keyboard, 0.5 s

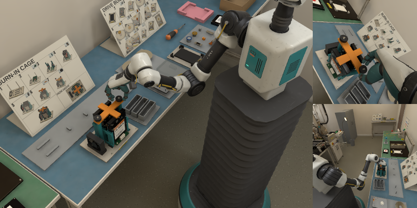R -158 1097 1025, 0 100 -1, -99 0 12, 35, tips 15 22 124, 23 72 125, 6 72 125, -10 40 65, -22 39 59. Base. Camera 2154, 1 74 67, 100 -1 0

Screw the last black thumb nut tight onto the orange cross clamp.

> d1 s1 q30 thumb 0 -7 2 index 1 0 0 middle 0 3 1 ring 0 0 1
